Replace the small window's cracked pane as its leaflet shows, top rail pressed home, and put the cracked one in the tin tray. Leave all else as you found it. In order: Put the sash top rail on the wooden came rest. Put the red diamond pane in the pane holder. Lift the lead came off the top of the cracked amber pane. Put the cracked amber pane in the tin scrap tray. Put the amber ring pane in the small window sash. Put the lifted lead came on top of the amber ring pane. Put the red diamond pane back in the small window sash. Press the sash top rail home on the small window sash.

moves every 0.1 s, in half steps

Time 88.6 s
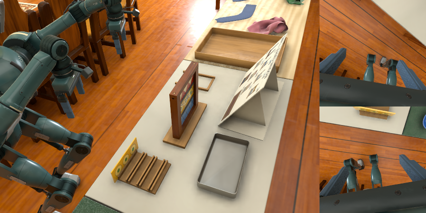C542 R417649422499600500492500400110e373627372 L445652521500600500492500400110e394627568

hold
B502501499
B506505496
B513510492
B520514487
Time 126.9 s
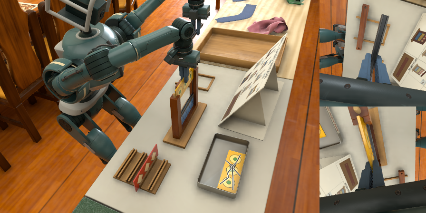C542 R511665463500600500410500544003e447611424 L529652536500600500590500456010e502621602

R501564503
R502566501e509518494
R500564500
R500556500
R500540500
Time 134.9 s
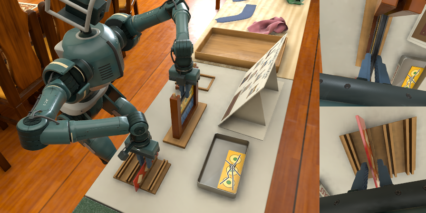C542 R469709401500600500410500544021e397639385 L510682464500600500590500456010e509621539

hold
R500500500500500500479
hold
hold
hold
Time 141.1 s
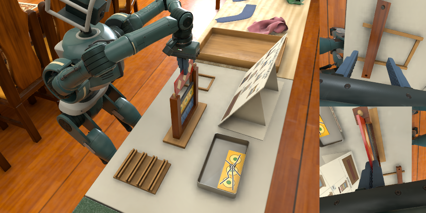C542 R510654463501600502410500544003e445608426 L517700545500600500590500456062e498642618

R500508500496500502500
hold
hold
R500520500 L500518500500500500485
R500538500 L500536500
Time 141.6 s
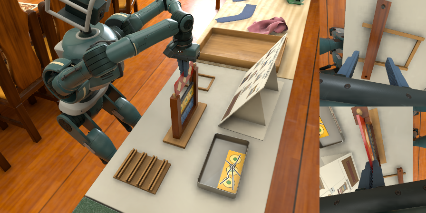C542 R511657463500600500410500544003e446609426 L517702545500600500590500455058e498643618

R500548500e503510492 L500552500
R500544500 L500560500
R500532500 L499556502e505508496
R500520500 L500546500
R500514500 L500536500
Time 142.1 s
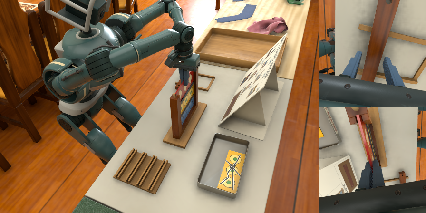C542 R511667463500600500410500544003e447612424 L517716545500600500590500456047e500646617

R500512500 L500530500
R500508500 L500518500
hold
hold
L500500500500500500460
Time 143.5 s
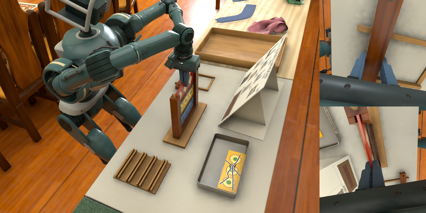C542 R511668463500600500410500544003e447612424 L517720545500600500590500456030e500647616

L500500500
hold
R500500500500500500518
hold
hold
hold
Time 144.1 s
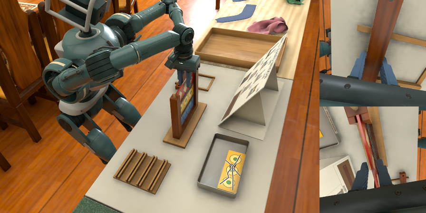C542 R511668463500600500410500544021e447612424 L517720545500600500590500456030e500647616

R500494500 L500492500
R500476500 L500476500
R499452502 L500458500
R497428501 L500442500
R489418491500500500540 L500428500
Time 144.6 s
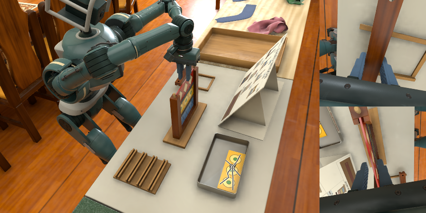C542 R511661464500600500410500544021e446609426 L517714545500600500590500456030e499645617

R471426471500500500540 L500412500
R451446451500500500540 L500398500
R435470438500500500540e437484447 L501394498e496464495
R428488434500500500540e430492440 L499394497
R428494431499500502540e428502438 L498392496
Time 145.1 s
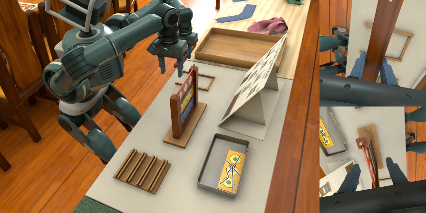C542 R497646450501600500410501544061e432605415 L517684545500600500590499456030e497638617

R428496431499500502540e429508441 L499394490
R428496431499500502540e426512445 L499398476
R428496431e425516451 L497404457
R428496431 L496416440
R428494431 L494430425
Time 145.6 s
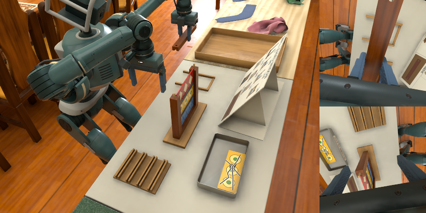C542 R478645434500600500410501544101e411609400 L516659538500600500590500455030e501624606

R428494431 L493450409
R428496431 L492468399
R433496434e433532475 L494484396
R442494443e442526483 L494494393
R455496459 L492498392
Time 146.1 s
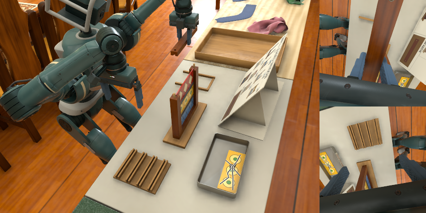C542 R458643414501600500410501544110e392618392 L514649508500600501590500455030e506612581

R472498474 L492500392e503478401
R489500488 L494502393e495482401
R497500498 L493502395e492490399
R500500500 L494500393e487498396
L495504399e484504401
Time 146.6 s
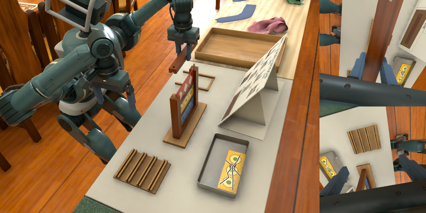C542 R454643411500600500410500544110e389620391 L511649479500600500590501456030e505608552

L496520411e485512414
L498534434
L500542464
L500536488
L501518498
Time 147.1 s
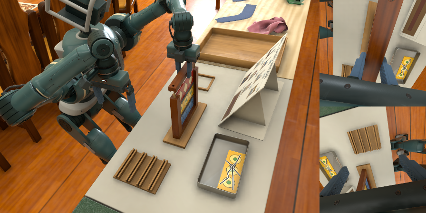C542 R454643411500600500410500544110e389620391 L510657464500600500590500455030e503612538

hold
hold
hold
L502504501
L502508501
L500510500
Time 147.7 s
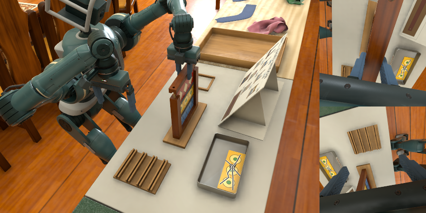C542 R454643411500600500410500544110e389620391 L510659464500600500590500455030e504613538

L500510500
L499510502
L499510502
L500510500
L500512500
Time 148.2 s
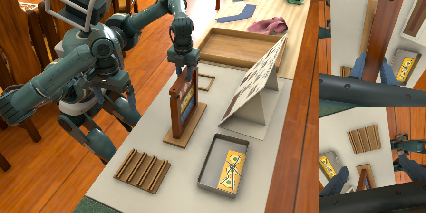C542 R454643411500600500410500544110e389620391 L510661464500600500590500455030e504614539

L500512500
L500512500
L500510500
L500510500
L500512500
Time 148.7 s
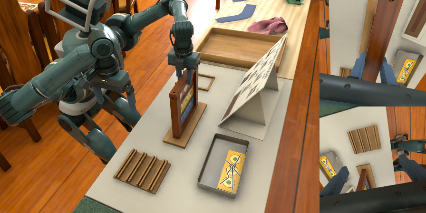C542 R454643411500600500410500544110e389620391 L510665464500600500590500455030e505615539

L500512500
hold
hold
L498502499
L498496499
hold
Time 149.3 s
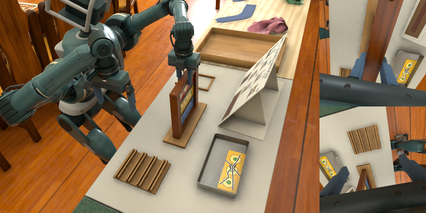C542 R454643411500600500410500544110e389620391 L510665464500600500590500455030e505615539

hold
L498496499500498500518
hold
hold
hold
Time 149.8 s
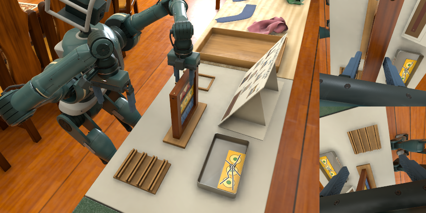C542 R454643411500600500410500544110e389620391 L510665464500600500590500456048e505615539

L502498501
L502480501
L499460502
L498436506
L499422516500500500540
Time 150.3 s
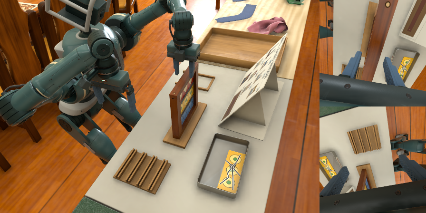C542 R454643411500600500410500544110e389620391 L510654465500600500590500456048e503612539

L498434544500500500540
L497456574500500500540e503472572
L496476590500500500540e508478589
L495488595500500500539e510490595
L494494597
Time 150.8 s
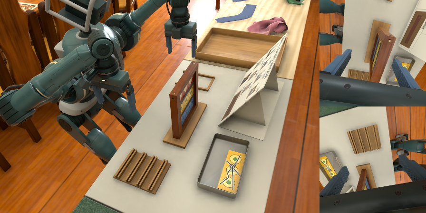C542 R454643411500600500410500544110e389620391 L509645484500600499590499456089e504606557

L495494599
L495494599
L496494598
L496494593e490512584
L495496585e487514575
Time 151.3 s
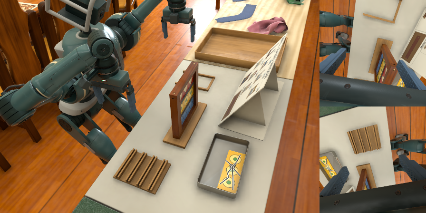C542 R454643411500600500410500544110e389620391 L508643513500600499590499456110e504609583

L495498566e489514557
L498498544
L500498522
hold
hold
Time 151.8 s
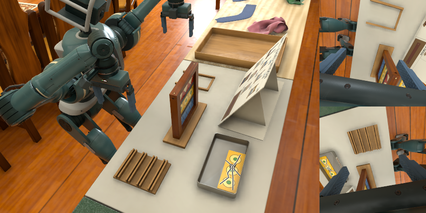C542 R454643411500600500410500544110e389620391 L507643521500600500590500456110e502612592

L500500500
hold
hold
hold
hold
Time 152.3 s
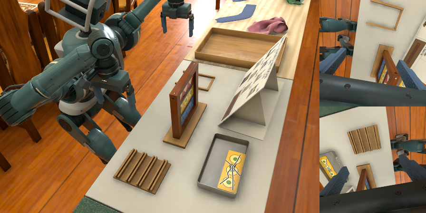C542 R454643411500600500410500544110e389620391 L507643521500600500590500456110e502612592

hold
hold
hold
hold
hold
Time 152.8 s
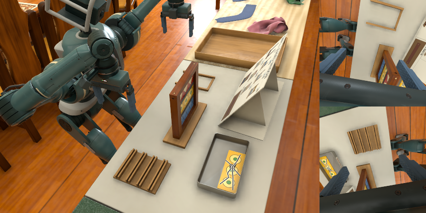C542 R454643411500600500410500544110e389620391 L507643521500600500590500456110e502612592

done
